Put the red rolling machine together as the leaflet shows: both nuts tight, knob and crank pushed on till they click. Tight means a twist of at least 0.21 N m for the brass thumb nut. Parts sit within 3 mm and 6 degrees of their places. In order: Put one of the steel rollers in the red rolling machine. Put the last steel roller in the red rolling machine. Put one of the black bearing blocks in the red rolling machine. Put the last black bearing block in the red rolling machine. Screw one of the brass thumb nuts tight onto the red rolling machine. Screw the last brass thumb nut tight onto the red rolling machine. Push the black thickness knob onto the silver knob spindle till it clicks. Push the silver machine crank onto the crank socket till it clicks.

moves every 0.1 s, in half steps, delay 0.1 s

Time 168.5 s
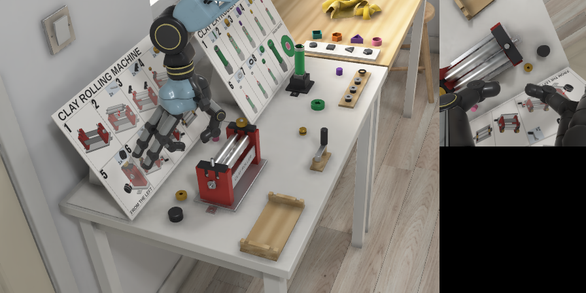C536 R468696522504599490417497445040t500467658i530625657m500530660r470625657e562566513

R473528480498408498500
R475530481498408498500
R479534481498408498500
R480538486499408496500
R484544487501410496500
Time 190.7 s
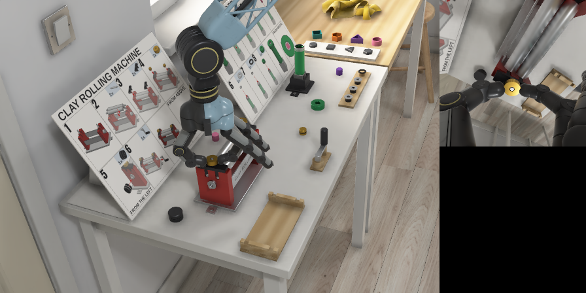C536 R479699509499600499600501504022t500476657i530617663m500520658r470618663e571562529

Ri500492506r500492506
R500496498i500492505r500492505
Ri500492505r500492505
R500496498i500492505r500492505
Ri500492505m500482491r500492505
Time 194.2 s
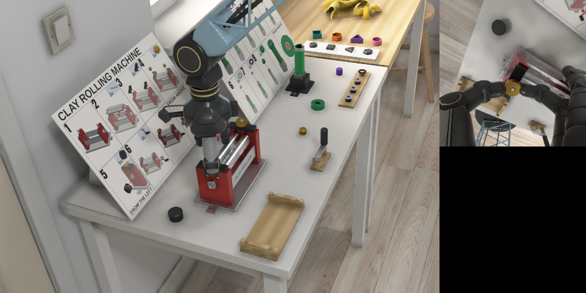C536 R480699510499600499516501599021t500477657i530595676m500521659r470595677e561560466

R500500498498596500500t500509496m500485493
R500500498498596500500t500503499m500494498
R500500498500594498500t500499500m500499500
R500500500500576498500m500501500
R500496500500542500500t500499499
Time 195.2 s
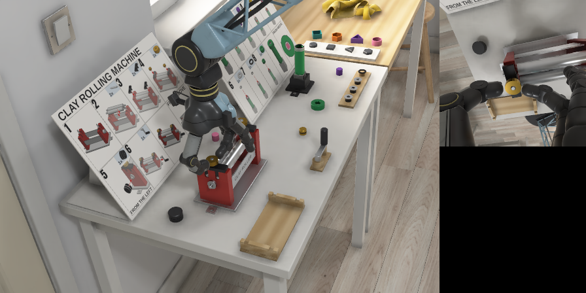C536 R480698510499600499559501581032t500471658i530600674m500527659r470600674e560563458

R500500500500404502500i500516489r500516489
R500500500502404500500i500513490r500512491
R500498500502404500500i500510493m500499500r500510492
R500500500500402500500i500506495
R500498500500400500500i500503498r500503497
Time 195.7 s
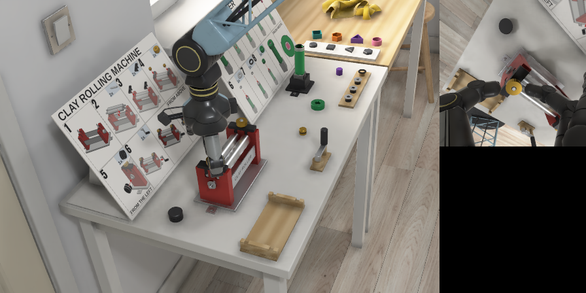C536 R479698510499600500474500596039t500468658i530623658m500530660r470623659e562558470

R500500500500400500500e506488540
R500500498500400502500i500504496
R500500500500400502500i500502498r500504497
R502498502500400500500i500502498
R500498500500400500500i500503497r500503498
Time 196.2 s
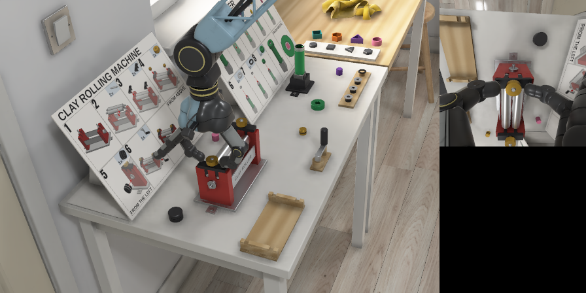C536 R479698509499600499407499536038t500468658i530622659m500529660r470623658e564554482

R500500498500400500500
R500500500500400500500
R500500500500400500500
R500500500500400502500
R502500500500400502500
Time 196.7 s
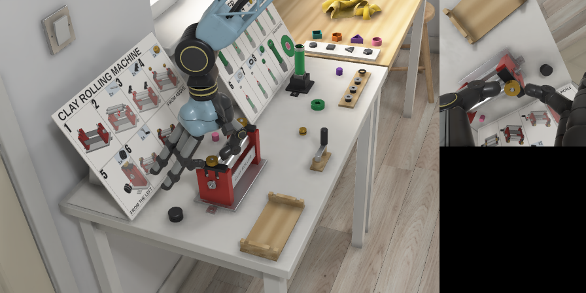C536 R479698509500600499415499447038t500468658i530622659m500529660r470624658e566553494

R502500500502400502500
R500500498502402500500
R500500498500402500500
R500500502500400500500
R502500502500400500500
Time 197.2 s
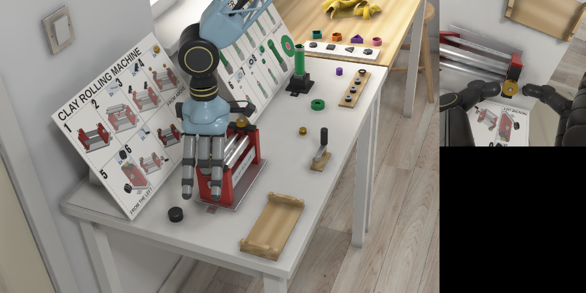C536 R479698509499600499491499400038t500468658i530622659m500529660r470624658e568554506

R500500500500400500500
R500500498500400502500
R500502500500400502500e508512538
R502502500502400500500
R500502498502400500500t500503500i500502498m500498500
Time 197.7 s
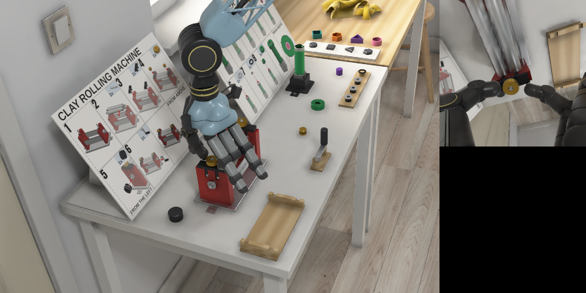C536 R480698509499600499581500441038t500468658i530622659m500529660r470623658e570558520

R500502500500402500500t500506500m500494500
R500502502500406500500t500509500m500491500
R500502500500432500500t500504500i500503497m500497500
R500500498500470502500t500502498i500502498m500496497r500499500
Rt500505496i500499501m500490494r500496503
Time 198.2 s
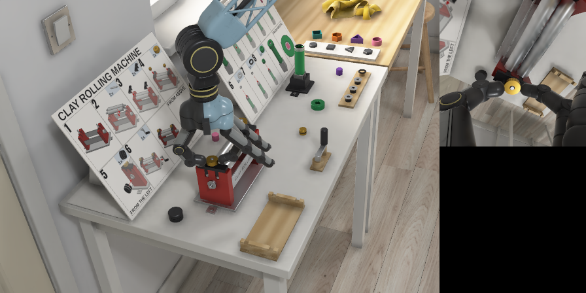C536 R479698509499600499600501504025t500474658i530621661m500523659r470623659e572562529

Rt500510494i500495504m500483491r500493505
Ri500493506r500494505
Rt500512495i500492506m500483493r500496503
R500500500500512500500t500512495i500493505r500497502
R498502500500548500500t500513494m500482492r500497502
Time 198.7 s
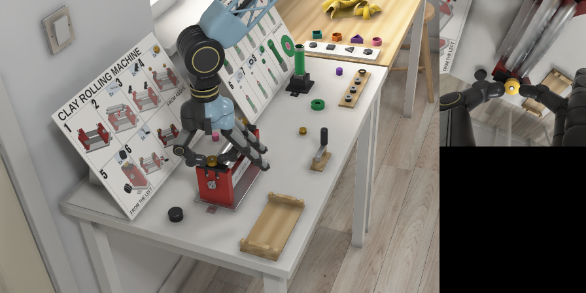C536 R480699509499600499600501503021t500475657i530611668m500520658r470611668e572562529

R498504502498580498500t500513494i500499501r500497502
R500504502498596498500r500497502
R500504502500600500500
R502504500500602500500
R502504500500602500500
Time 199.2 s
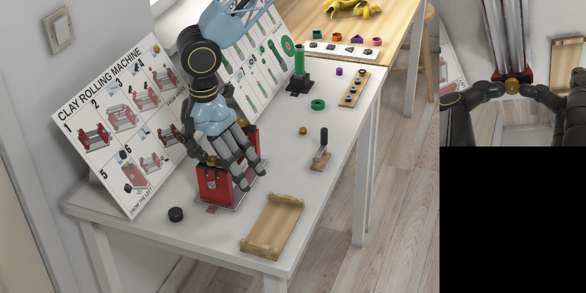C536 R479699509499600499575500433021t500476657i530608670m500520658r470607671e570559521

R504504501498602498500
R504502501498602498500
R504504501500602498500
R504504499500602498500
R504502499500602500500
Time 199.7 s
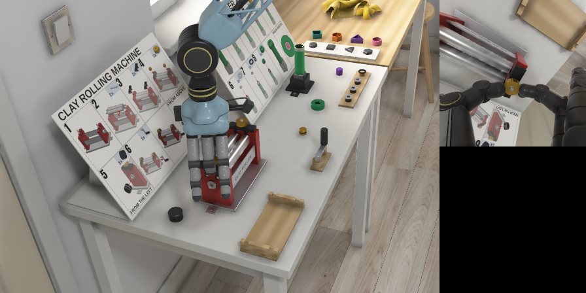C536 R479699509499600499491499400021t500476657i530608670m500520658r470607671e568555509

R504502499500602500500
R505504497500602500500
R505504497498604498500
R505502497498604498500
R503504496500604500500
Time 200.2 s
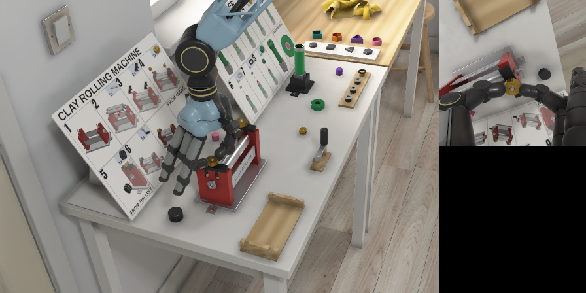C536 R479699510499600498410499457021t500476657i530608670m500520659r470607671e565554495

R503504495500602500500
R503504495500602500500
R501504494498602498500e491506443
R501502494498600498500
R501504494500600498500
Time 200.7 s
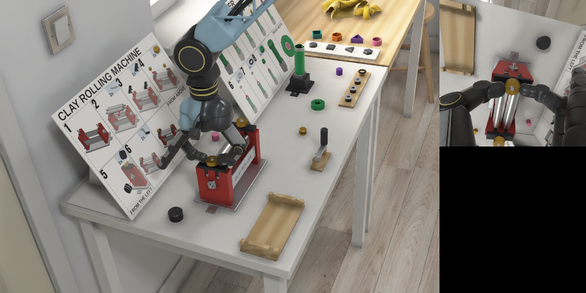C536 R479699510499600498408500539021t500476657i530608670m500520659r470607671e564555485

R501504494500602500500
R499504494500602500500
R499504496500600498500
R499504496500598498500
R499504496500598498500
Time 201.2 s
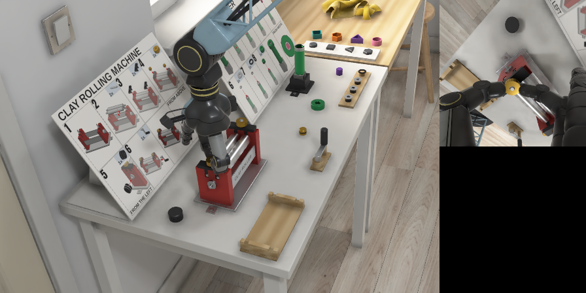C536 R480699510499600499475501597021t500476657i530608670m500520659r470607671e562557472

R498504498498598500500
R496504497498598500500t500511495i500499500m500480490r500499501
R498504498500596498500t500508497m500487494
R496504497500596498500t500502499i500501500m500496499r500499500e490530451
R498504500500594498500t500499500i500501500m500500501r500501500
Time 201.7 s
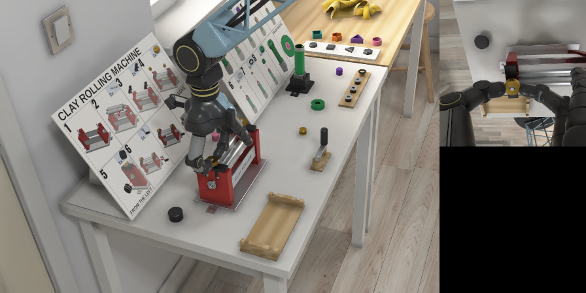C536 R480699510499600499559501580021t500476657i530607671m500521659r470606671e560562461

R498502500500570500500m500499500
R498500502500534500500t500499500m500500499
R500496502500486500500t500499500
R500496502500440500500t500496500m500502499
R500496502500414500500t500492500i500507495m500507500r500507495
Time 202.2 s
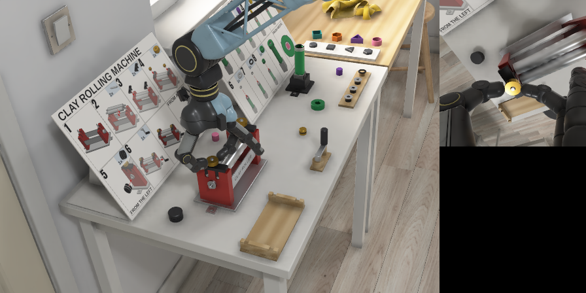C536 R479699510499600499575501566026t500474657i530608670m500523659r470607671e559564457

R500498500500406500500t500494501m500508501r500512491
R500498500502404500500i500507495m500505501r500513491
R500500500502404500500i500506495m500501501r500511492e507482534
R500500498500404502500i500506495r500507494
R500500500500402500500
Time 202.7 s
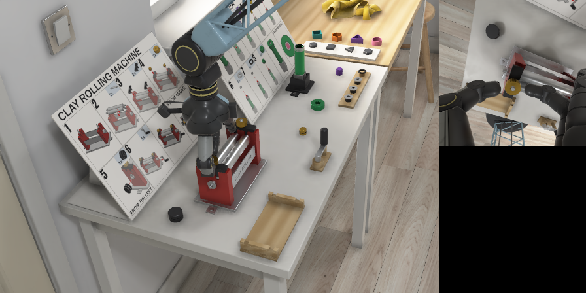C536 R479698510499600500506500600039t500468658i530616665m500530660r470622659e561560465

R502498502500402500500i500506495r500502498
R500498500500402500500
R500498498500400502500i500505496r500503497
R500500498500400502500i500505496r500504496e506490540
R500500500500400500500i500505496
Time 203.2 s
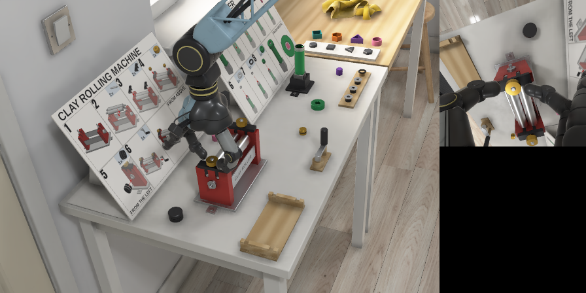C536 R479698510499600499424500565038t500468658i530621661m500529660r470621660e563555478

R500500500500400500500r500503497
R500500500500400500500
R500500500502400500500
R500500500502400502500i500501499r500503497
R500500500500400502500
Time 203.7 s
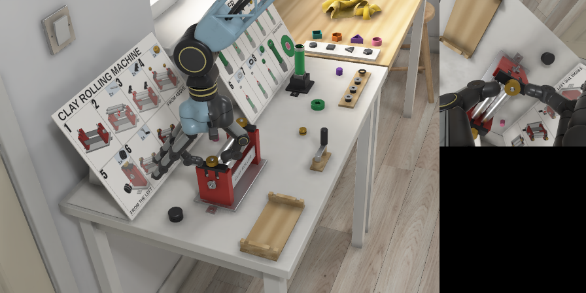C536 R479698509499600499402499478038t500468658i530624657m500529660r470619662e565554489

R502498502500400500500r500503497
R500500498500400500500r500506495
R500500498500400500500
R502500500500400500500r500505496
R500500502500400500500r500503497
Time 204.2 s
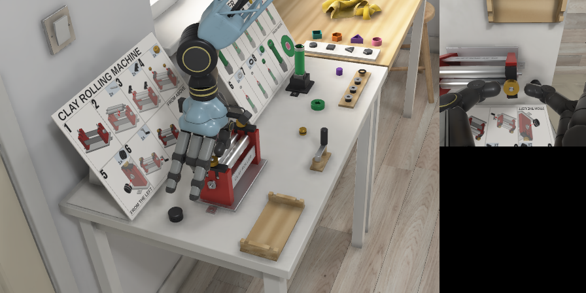C536 R479698509499600499468499405038t500468658i530625657m500529660r470623658e567554504

R500500500502400502500
R500500500502400502500
R502500500500400500500
R500500500500400500500
R500502500500400500500
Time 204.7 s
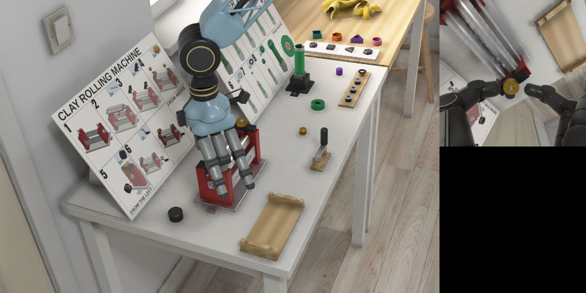C536 R479698509499600499557500418038t500468658i530625657m500529660r470625657e570557517

R502502498500400500500
R500504500500402500500t500504500m500497500
R500504500500404502500t500507500m500493500
R500504500500408502500t500510500m500490500
R500500500500440500500t500500499m500499499
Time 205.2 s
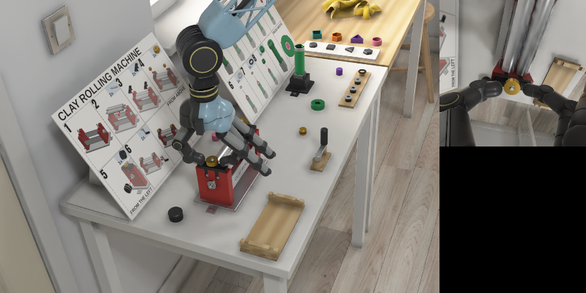C536 R479699509499600499599501485030t500472658i530625657m500525660r470625657e571561526

R500500500500476500500t500503498i500496503m500494497r500496503
Rt500507496i500493506m500487493r500493506
Rt500509496i500493506m500484492r500492506
R500500500500506500500t500505497i500492506m500490495r500492506
R500500500500536500500t500505498i500492506m500492497r500492506
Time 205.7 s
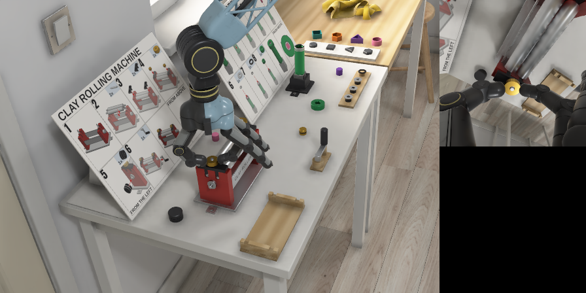C536 R479699509499600499600501503022t500476657i530617663m500521659r470616664e572562529

R500502500500572500500i500492506r500492505
R500502500500592500500i500492505m500491497r500492505
R500502500498598498500t500507498i500492505m500489496r500492505
R500502500498600498500t500508497i500492505m500487494r500492505
R502502500500600500500t500510496i500492505m500485493r500492505
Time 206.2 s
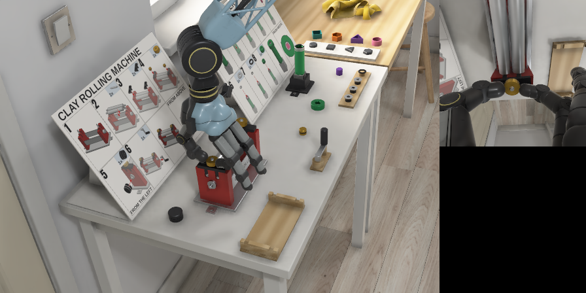C536 R479699509499600499579500438022t500475657i530606671m500520659r470605671e570559522

R502502500500598500500t500511496m500483492r500491504e491482447
R502502500498600500500t500512495i500497501m500482491r500493503
R502502498498602498500i500499500
R502502498500602498500i500499500
R502502498500602498500i500497501
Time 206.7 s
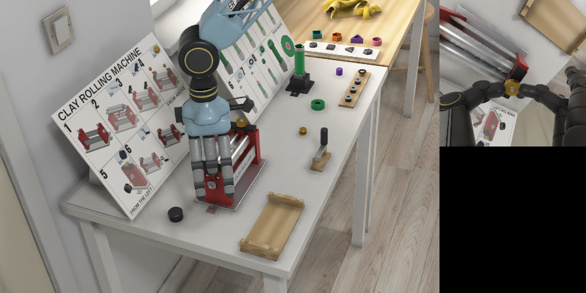C536 R479699509499600499488499401021t500476657i530599675m500520659r470595676e567555507

R502500498500602500500
R502502498498604500500i500497501
R502502498498604500500
R503502496500602500500
R503500496500602498500
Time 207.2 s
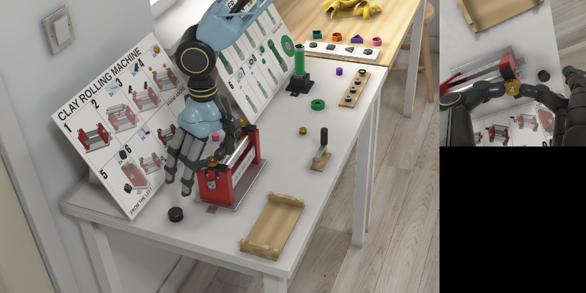C536 R479699510499600499412498452021t500476657i530595676m500520659r470595676e565554495

R503500496498602498500
R503502496498604500500
R501502496500604500500
R501502496500602500500
R501502496500602500500e491510443
